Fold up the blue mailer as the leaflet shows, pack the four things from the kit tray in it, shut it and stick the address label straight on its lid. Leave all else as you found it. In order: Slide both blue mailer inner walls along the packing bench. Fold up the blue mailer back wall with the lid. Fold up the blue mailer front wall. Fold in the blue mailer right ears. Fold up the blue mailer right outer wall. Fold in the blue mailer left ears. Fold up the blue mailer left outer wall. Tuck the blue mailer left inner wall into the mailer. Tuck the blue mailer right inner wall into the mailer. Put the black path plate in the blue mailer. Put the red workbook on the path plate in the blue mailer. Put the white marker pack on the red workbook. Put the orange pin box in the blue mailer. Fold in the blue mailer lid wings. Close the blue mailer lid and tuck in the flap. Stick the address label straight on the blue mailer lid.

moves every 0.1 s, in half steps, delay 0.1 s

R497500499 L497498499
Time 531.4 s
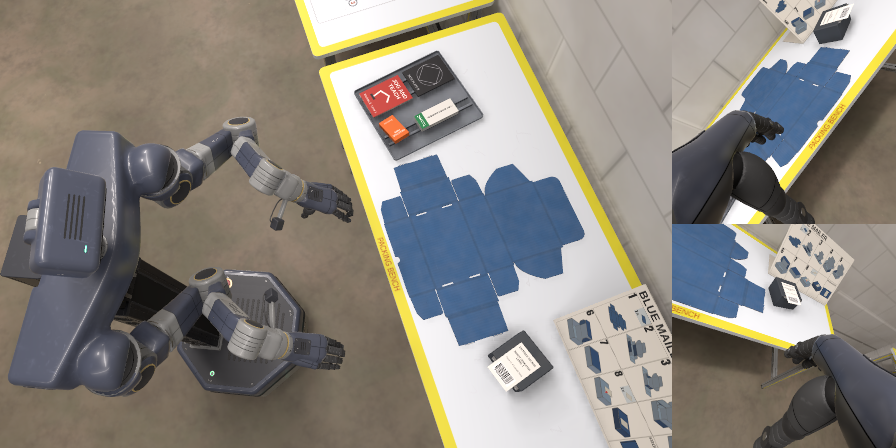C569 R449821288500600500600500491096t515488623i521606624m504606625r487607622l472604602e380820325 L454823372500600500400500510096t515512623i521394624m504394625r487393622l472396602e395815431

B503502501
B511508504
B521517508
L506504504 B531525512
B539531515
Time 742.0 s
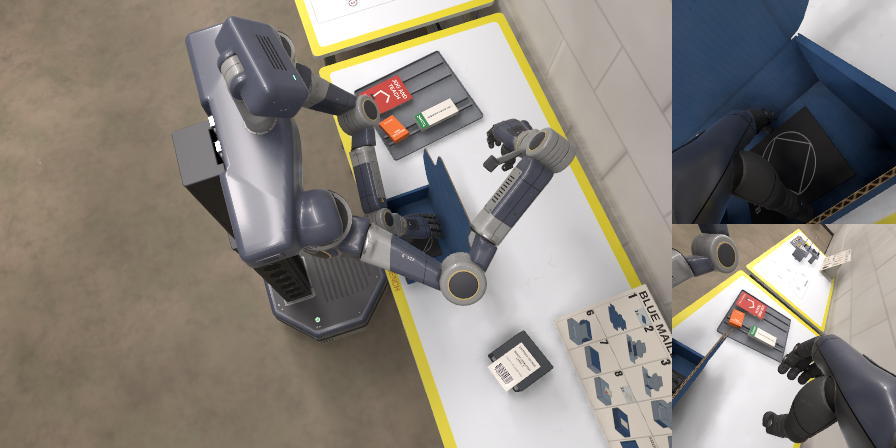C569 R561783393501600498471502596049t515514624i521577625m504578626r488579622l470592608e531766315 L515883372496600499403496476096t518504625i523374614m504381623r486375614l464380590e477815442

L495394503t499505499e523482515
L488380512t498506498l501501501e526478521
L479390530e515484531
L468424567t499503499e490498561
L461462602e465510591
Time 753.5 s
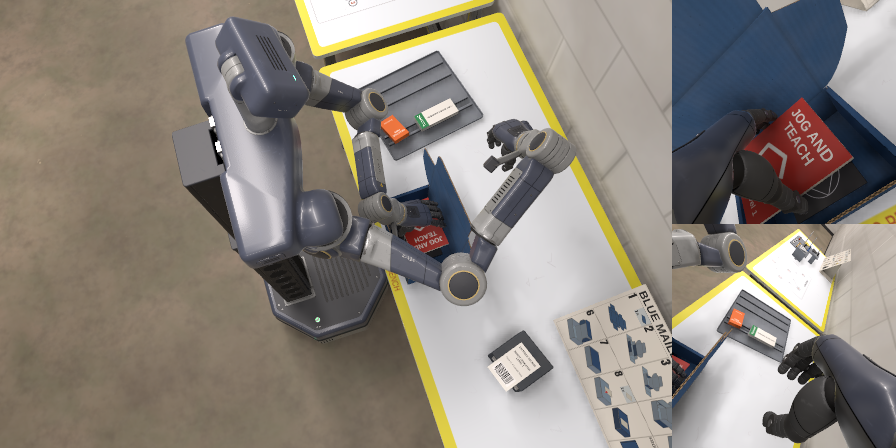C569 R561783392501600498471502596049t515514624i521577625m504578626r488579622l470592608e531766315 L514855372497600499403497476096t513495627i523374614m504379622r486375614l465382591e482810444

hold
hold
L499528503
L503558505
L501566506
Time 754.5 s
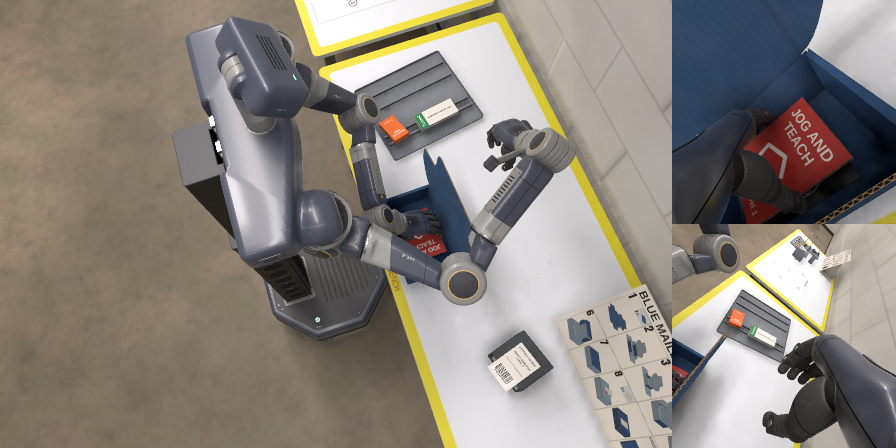C569 R561783393501600498471502596049t515514624i521577625m504578626r488579622l470592608e531766315 L515878372496600499403496476096t513495627i523374614m504379622r486375614l465382591e477815443

L498516501
L498514501
L498508501
hold
hold
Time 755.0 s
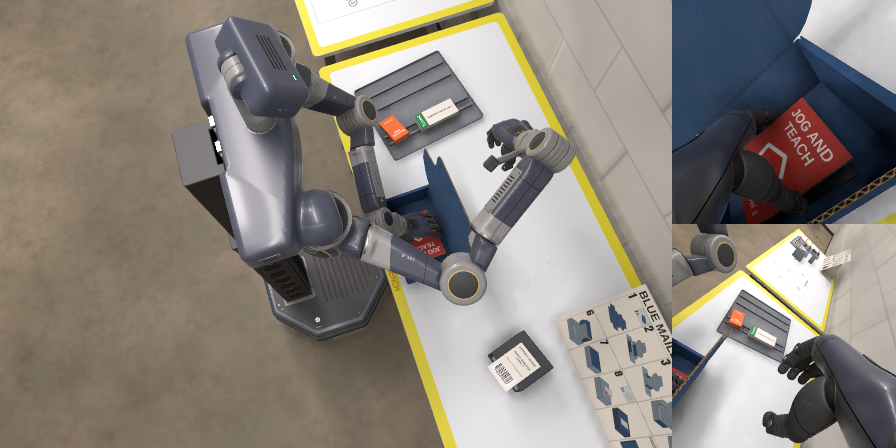C569 R561783393501600498471502596049t515514624i521577625m504578625r488579622l470592608e531766315 L515882372497600499403496476096t513495627i523374614m504379622r486375614l465382591e476816443

Lt504507499m500504502
Lt503510498m501504502
Lt503509498m501505502
Lt504503499
Lt502498501m500501500
Lm499500500
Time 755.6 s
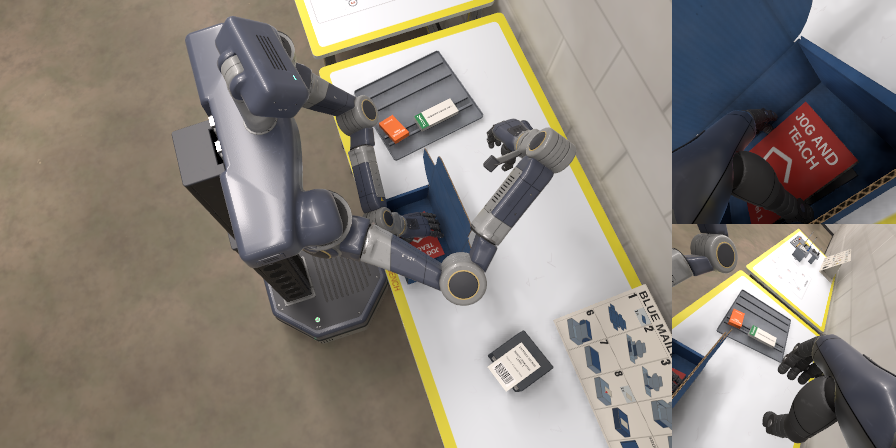C569 R561783393501600498471502596049t515514624i521577625m504578626r488579622l470592608e531766315 L515882372497600499403497476096t518504625i523374614m505383624r486375614l465382591e476816443

Lm499498499
Lt500496501
Lm500499500
Lt499504499
Lt498506498
Lt498507498
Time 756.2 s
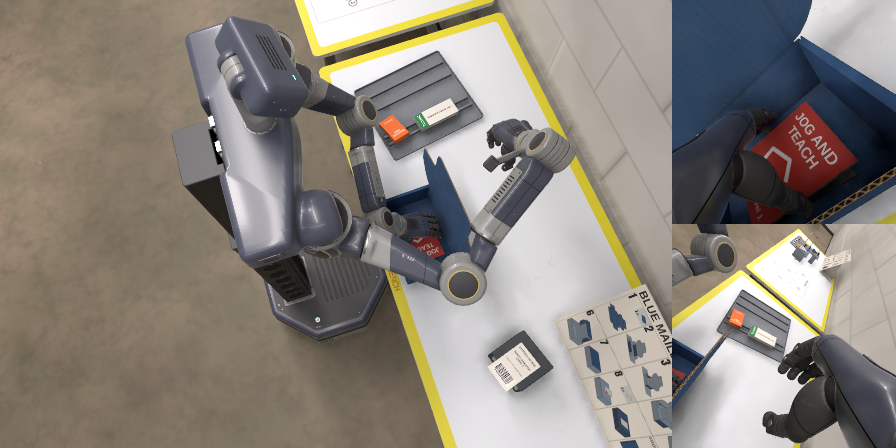C569 R561783393501600498471502596049t515514624i521577625m504578625r488579622l470592608e531766315 L515882372497600499403497476096t518501626i523374614m504381623r486375614l465382591e476816443

L496490502t498506498
L496448500t499505499
L495402503t499504499e522482514
L487386515e524480522
L478396533t500502499e512486530
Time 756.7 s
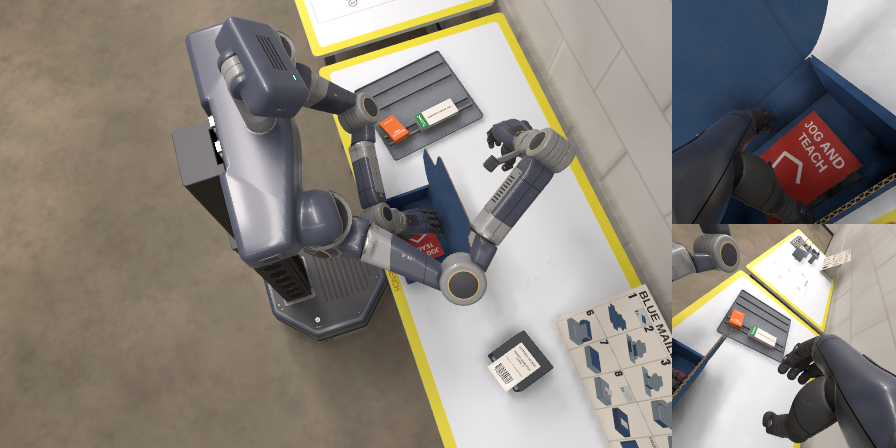C569 R561783392501600498471502596049t515514624i521577625m504578626r488579622l470592608e531766315 L515870372497600499403497476096t516510624i523374614m504381623r486375614l465382591e478814444

L468432567500498500500e486502558
L462466599500496500500e460514587
L457486612500496500500e442516600
L457494617500496500500e438504604
L459496616500494500500e438486609
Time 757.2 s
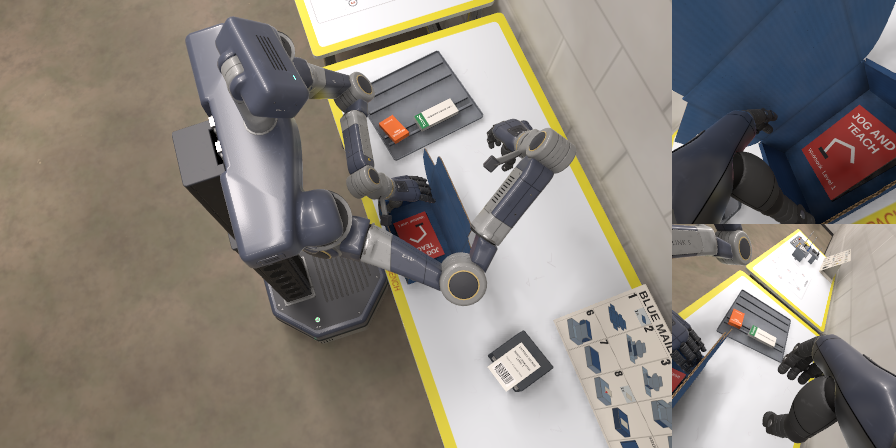C569 R561783393501600498471502596049t515514624i521577625m504578626r488579622l470592608e531766315 L507854392498600498403497474096t516512623i523374614m504381623r486375614l465382591e472815463

L458496614500494500500e440468610
L461494615502490499500e439454608
L468492616503482501500e437448598
L489488613501466502500e439462566
L509486605500450500500e445486534
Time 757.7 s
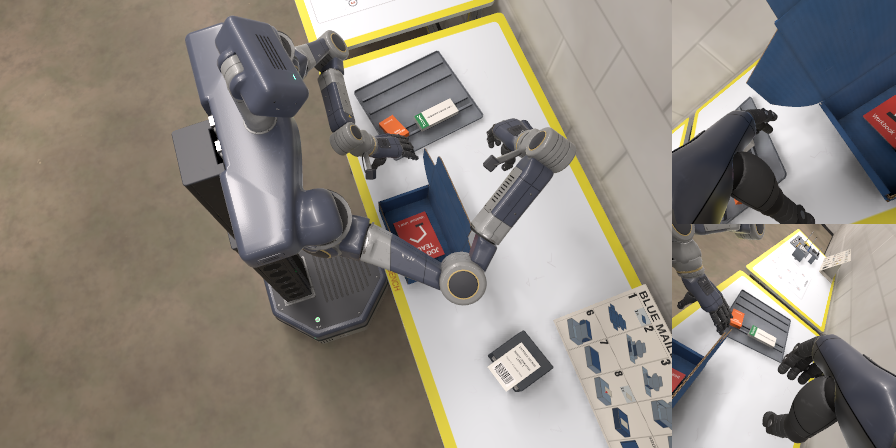C569 R561783393501600498471502596049t515514624i521577625m504578625r488579622l470592608e531766315 L497852424499600497406498465096t516512623i523374614m504381623r486375614l465382591e454806493

L523484591502440499500e462510505
L531484581503438501500e481524485
L534486574503438501500e495528476
L537490571504438498500e506526472
L544502567502438499500e520524468
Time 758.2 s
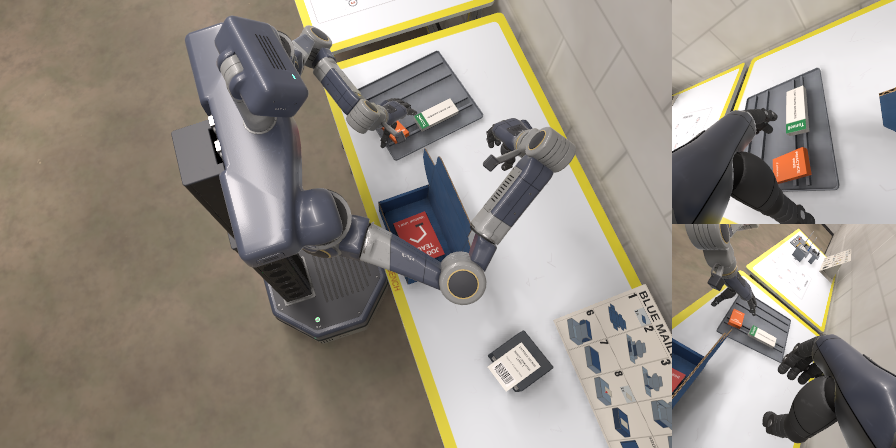C569 R561783393501600498471502596049t515514624i521577625m504578625r488579622l470592608e531766315 L505848452501600498443499418096t516512623i523374614m504381623r486375614l465382591e446809493

L551514564502438499500e532522466
L560530559501438497500e543516465
L568542556499438498500e554508465
L569548553499438498500e565498464
L570548552499438498500e574488464
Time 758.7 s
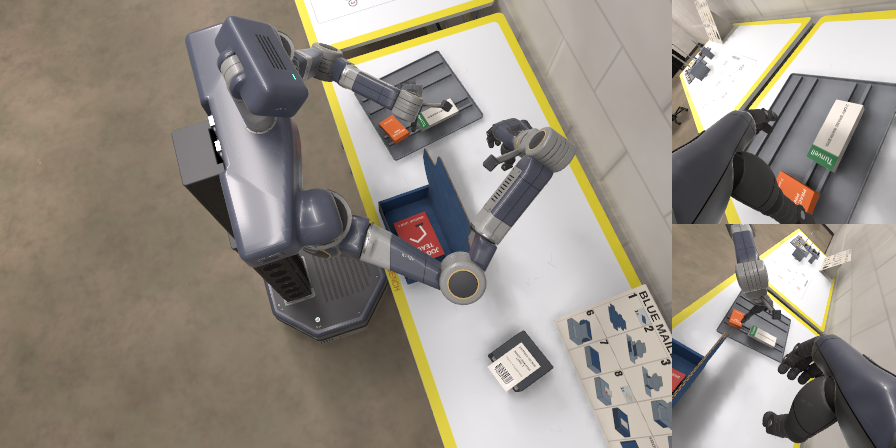C569 R561783393501600498471502596049t515514624i521577625m504578626r488579622l470592608e531766315 L520854467502600498495498400096t516512623i523374614m504381623r486375614l465382591e455813485

L569546549499442498500e578478464
L562544545499446498500e578470464
L542528531499464498500
L515510513501486497500
L499500503501498497500
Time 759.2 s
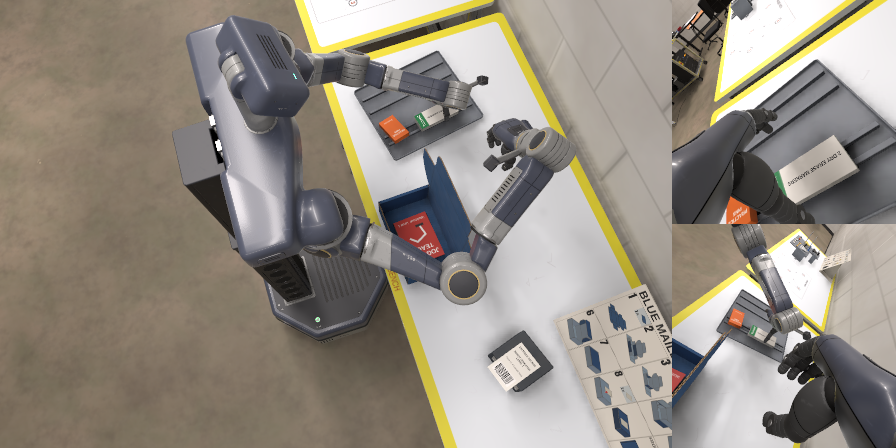C569 R561783393501600498471502596049t515514624i521577625m504578625r488579622l470592608e531766315 L538866479502600498544497410096t516512623i523374614m504381623r486375614l465382591e473807475

hold
hold
hold
Li500501501
Li500504503m500501500
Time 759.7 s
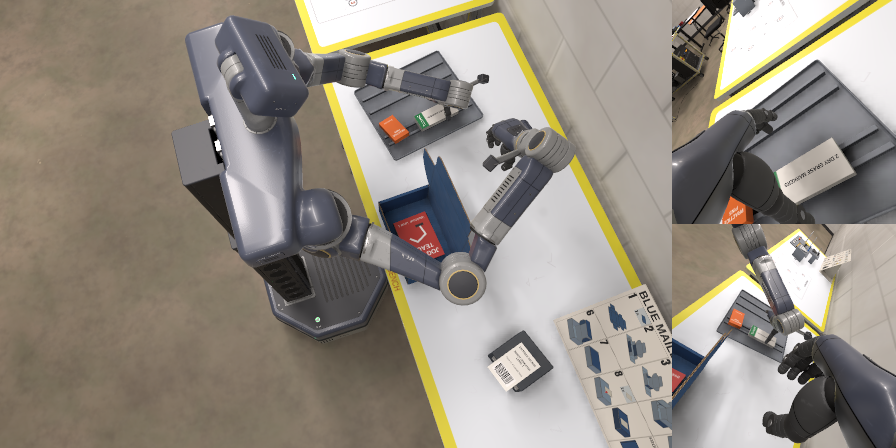C569 R561783393501600498471502596049t515514624i521577625m504578626r488579622l470592608e531766315 L538866480503600498545497411096t516512623i523374614m504381623r486375614l465382591e473807475

Li499511506m500505501r500504502l501501501
Li498516508m500509501r501510505l502505504
Li498515507m500510501r502515507l505510508
Lm500507501r502513505
Lr501508503l505511508
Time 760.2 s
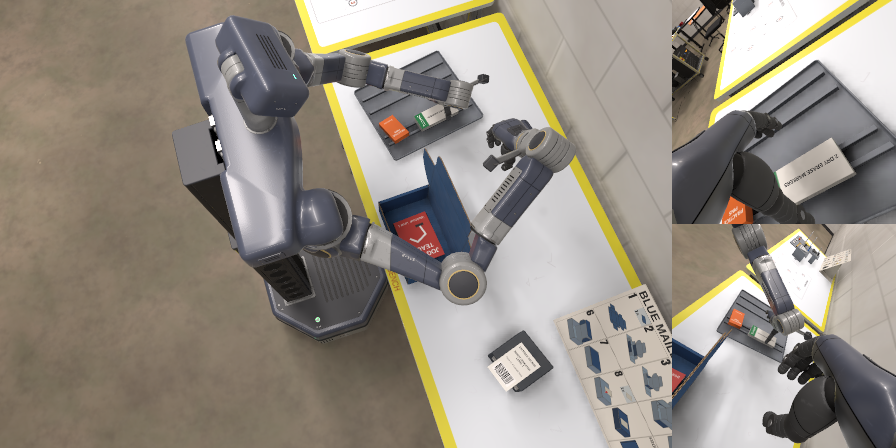C569 R561783393501600498471502596049t515514624i521577625m504578626r488579622l470592608e531766315 L538866480503600498545497411096t515512623i522390622m504390625r487385619l468387596e473807475

Ll502505504
hold
hold
hold
hold
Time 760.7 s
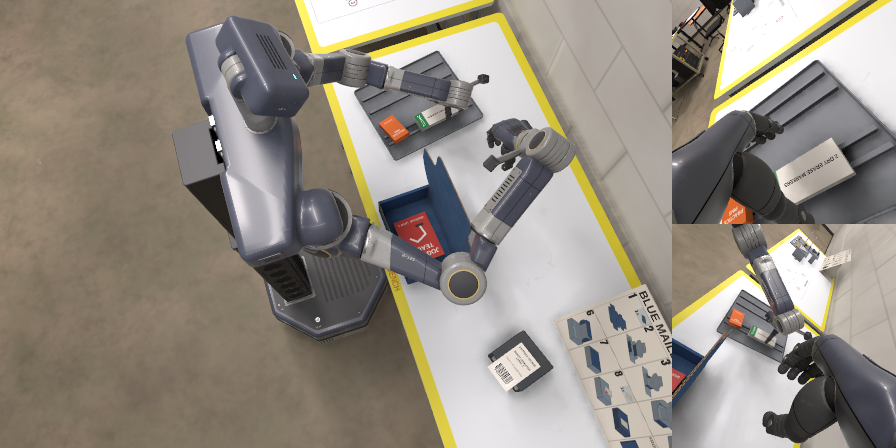C569 R561783393501600498471502596049t515514624i521577625m504578625r488579622l470592608e531766315 L538866480503600498545497411096t515512623i521394624m504394625r488393622l472397603e473807475

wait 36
L498524496t500489501i500509501m500508500r500508500l500504502
L497552495m500512500r500512500
L497560495t499492501i500507501l500504502
L498554496i500503500l500503501
L497532499
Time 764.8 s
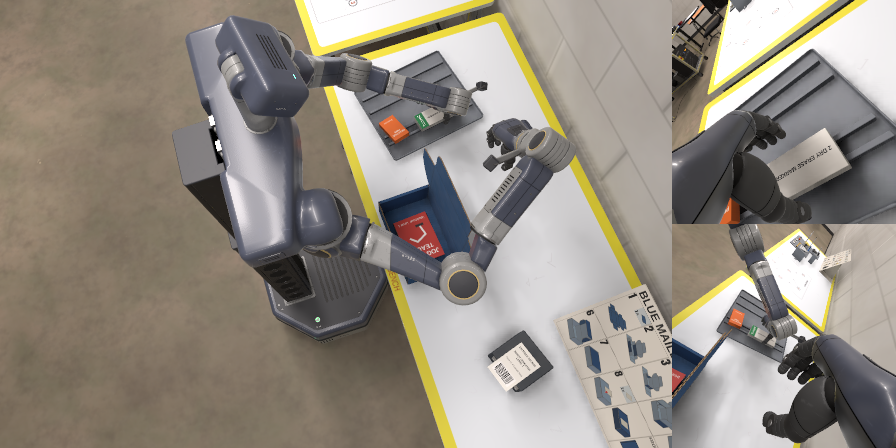C569 R561783393501600498471502596049t515514624i521577625m504578625r488579622l470592608e531766315 L538876479503600498545497411083t515502624i521403625m504404625r488404622l473403606e474809472

L496510500
L497500499500502500500
hold
hold
Lt500495500i500504500m500504500r500504500l499505501
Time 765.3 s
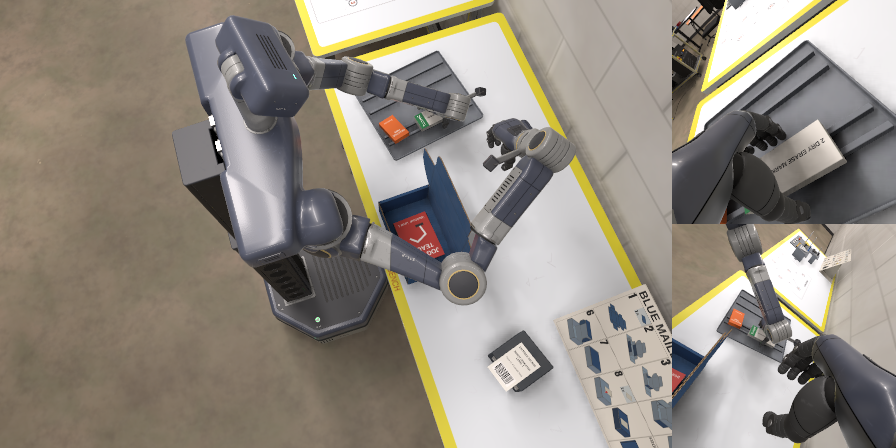C569 R561783393501600498471502596049t515514624i521577625m504578626r488579622l470592608e531766315 L538880479503600498545497410081t515501624i521405625m504405625r488405622l473408608e474810470

Li500505500m500505500r500505500l499506501
Lt500495500i500505500m500505500r500505500l499504500
Lt500495500i500505500m500505500r500505500l499499499
Lt500495500i500505500m500505500r500505500l499497498
Lt500495500i500505500m500505500r500505500l499497498
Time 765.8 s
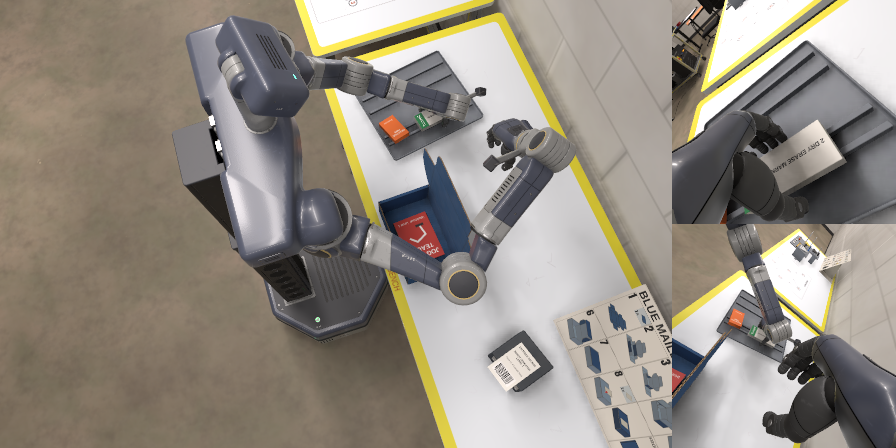C569 R561783393501600498471502596049t515514624i521577625m504578626r488579622l470592608e531766315 L538880479503600498545497410067t515494624i521413625m504412625r488412622l473417611e474810470

Lt500495500i500505500m500505500r500505500l499492498
Lt500495500i500505500m500505500r500505500
Lt500495500i500505500m500505500r500505500
Lt500496500i500505500m500505500r500505500
Lt500501500i500505500m500505500r500505500
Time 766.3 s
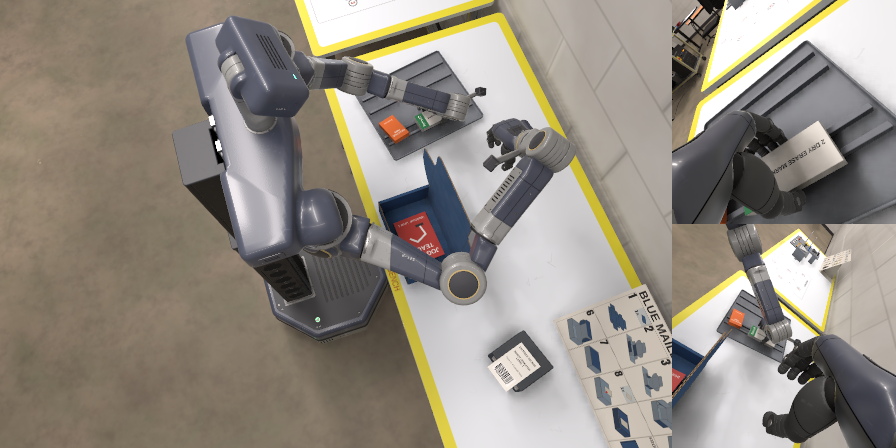C569 R561783393501600498471502596049t515514624i521577625m504578626r488579622l470592608e531766315 L538880479503600498545497410053t515488624i521419625m504419625r488419622l472410609e474810470

Lt501495500i500501500m500500499r500505500
Lt501488499i500503500m500500499r500503500
Lt501482498i500504499m500501499r500501500l500501500
Lt500484498i500506499m500503500
Li500508499m500505500
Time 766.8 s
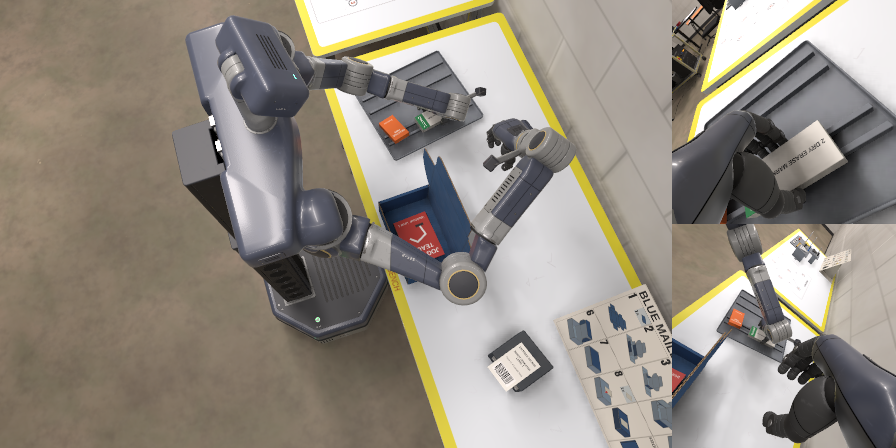C569 R561783393501600498471502596049t515514624i521577625m504578626r488579622l470592608e531766315 L538880479503600498544497410051t516486624i521421625m504420625r488422622l472410609e474810470

Lt499486498i500509499l500502500
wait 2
L498472501
L496442500l500501500
L488418495500506500500e486492531
L475406486500518500500e478494537
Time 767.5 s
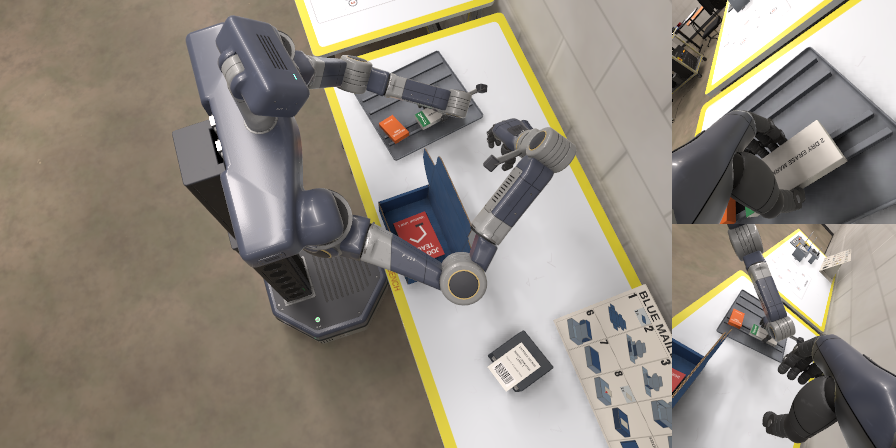C569 R561783393501600498471502596049t515514624i521577625m504578626r488579622l470592608e531766315 L538874479503600498544497410050t515486624i521421625m504421625r488421622l472413609e473809472

L458414474502534499500t499486498r500503499l500501500e459506538
L441434462503548501500e443514535
L431452456503554501500e437516531
L431464454501556502500e436514529
L431472451501558502500r500502500l500501500e442508526
